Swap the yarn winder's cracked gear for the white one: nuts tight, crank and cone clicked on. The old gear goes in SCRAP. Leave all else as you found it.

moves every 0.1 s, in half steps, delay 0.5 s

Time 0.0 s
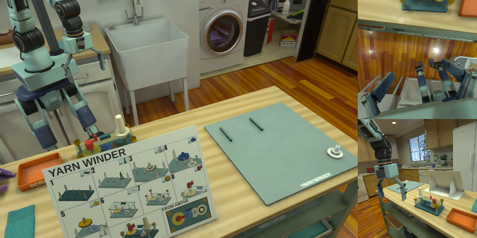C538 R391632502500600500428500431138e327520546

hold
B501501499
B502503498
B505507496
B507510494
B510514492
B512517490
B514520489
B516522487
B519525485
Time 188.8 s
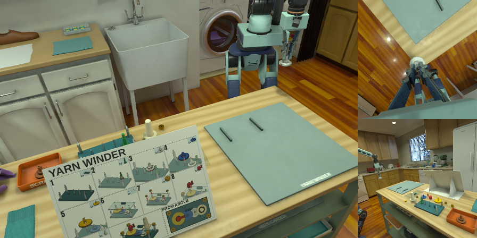C538 R613631525501600499400501498012e607527607

B501474537
B501476535
B501478532
B501480529
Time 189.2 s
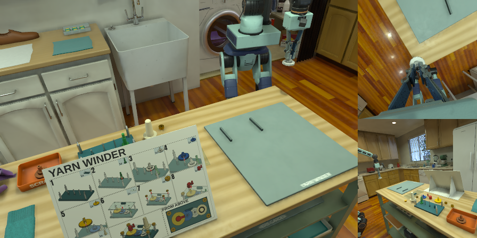C538 R618631525501600499401501484012e600527605

B500481526
B500483524
B500485521
B500488517
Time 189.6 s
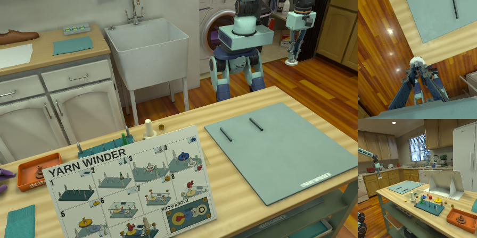C538 R621631526501600500404501473012e594527603

B500490514
B500492511
B500494509
B500496506
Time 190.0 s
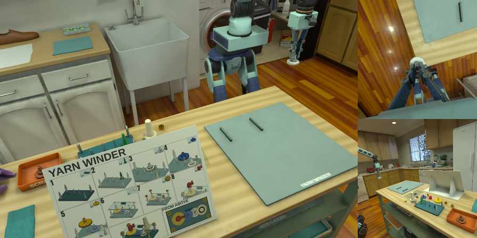C538 R623631527501600500406501466012e590527602

hold
B500499500
B500497499
B500494500
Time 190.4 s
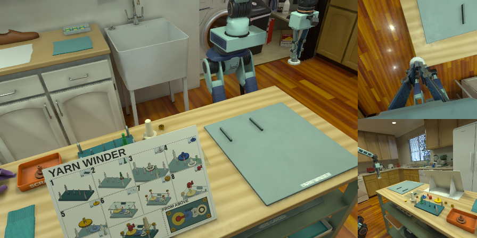C538 R624631527501600500408501462012e587527600

B500492500
B500489500
B500487500
B500485500
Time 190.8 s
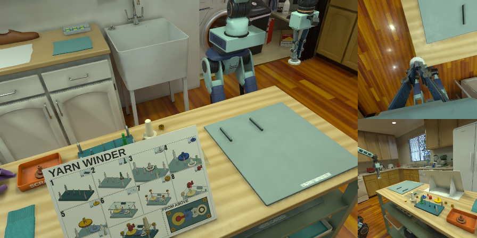C538 R624631527501600500408501461012e587527600

B500483500
B500481500
B500478500
B500476499
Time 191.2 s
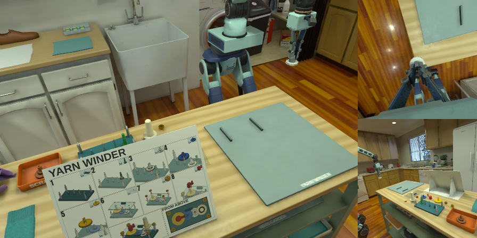C538 R620631526501600500408501461012e584527599

B500475499
B500474500
B500472500
B500470500
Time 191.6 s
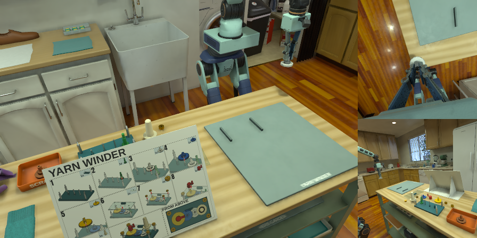C538 R613631523501600500408501461012e577527596

B500467500
B500466500
B500465499
B500465499
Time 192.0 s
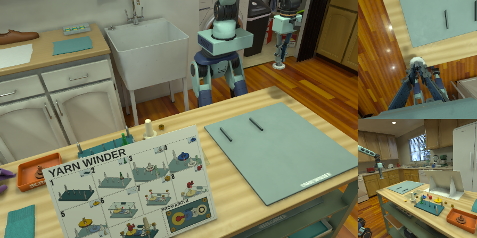C538 R603631518501600500408501461012e567527592

B500464500
B500462500
B500461500
B500461499
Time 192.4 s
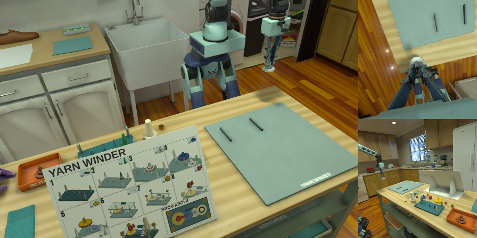C538 R589631512501600500408501461012e554527586

B500461499
B500460500
B500459500
B500460500
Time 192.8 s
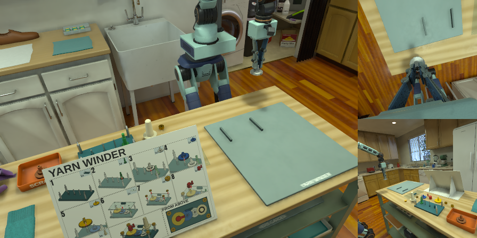C538 R574631506501600500408501462012e539527580

B500460499
B500460500
B500461500
B500461500
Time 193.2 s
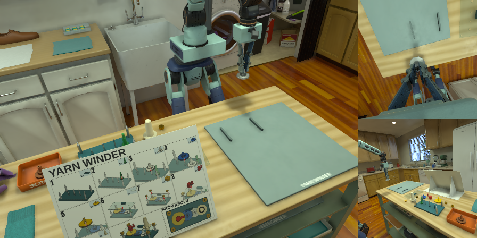C538 R558631499501600500408501462012e523527573

B500462499
B500462499
B500464500
B500465500
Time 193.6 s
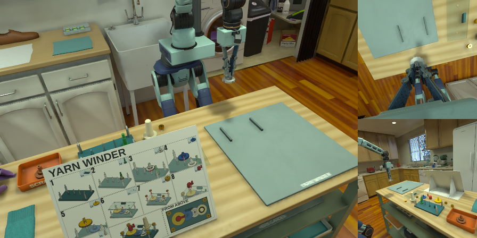C538 R541631493501600500408501462012e507527567

B500465500
B500466499
B500469499
B500471500
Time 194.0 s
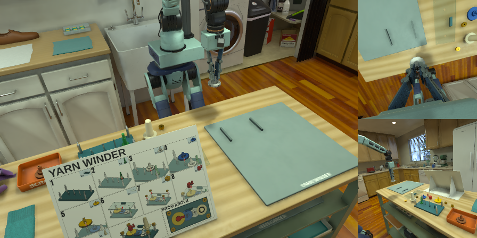C538 R526631486501600500408501462012e491527560

B500472500
B500473500
B500475500
B500477500
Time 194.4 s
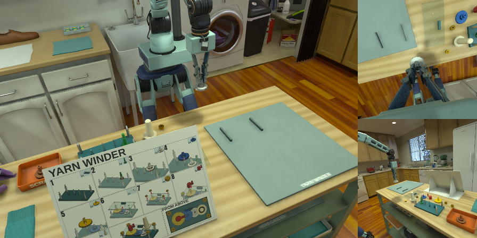C538 R512631480501600500407501462012e477527554

B500480500
B500482500
B500484500
B500485499
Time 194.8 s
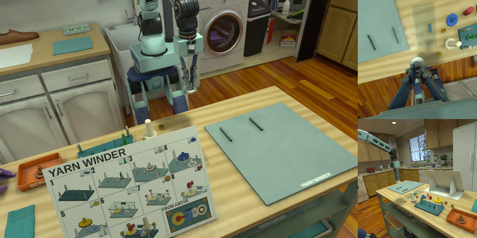C538 R501631476501600500407501462012e465527549

B500488499
B500490500
B500493500
B500495500
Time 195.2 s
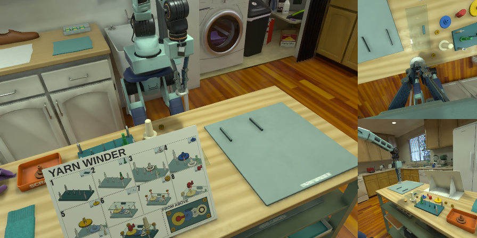C538 R493631472501600500407501462012e457527546

hold
hold
hold
hold
